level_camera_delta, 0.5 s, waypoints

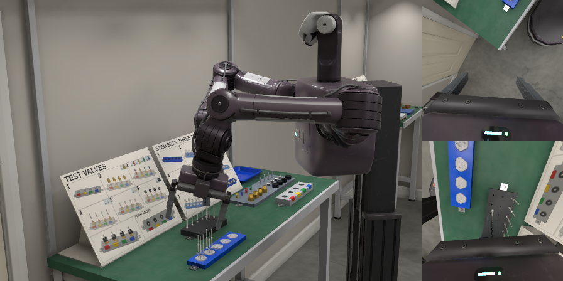R -26 607 1698, 0 100 0, -96 0 29, 1. L -49 458 1171, -24 96 12, 97 25 -2, 110. Base. Camera 1519, 0 22 97, 100 2 0

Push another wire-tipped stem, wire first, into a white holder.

R525499396500500500499 L499501499500500500500
